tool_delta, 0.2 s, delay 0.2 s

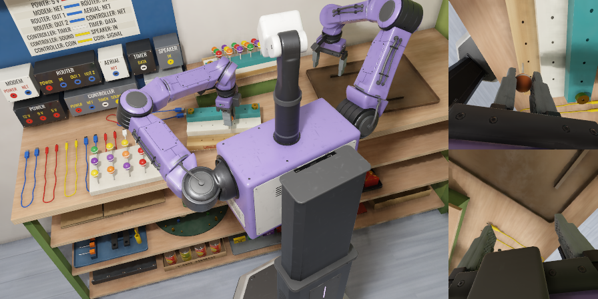R 298 988 1313, 0 100 0, 80 0 -60, 94. L -77 1023 1104, 0 100 0, 33 0 94, 24. Base. Camera 1159, -7 73 68, 100 9 0

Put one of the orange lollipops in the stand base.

R500500500500500500501 L451530523499499500494 B500500500
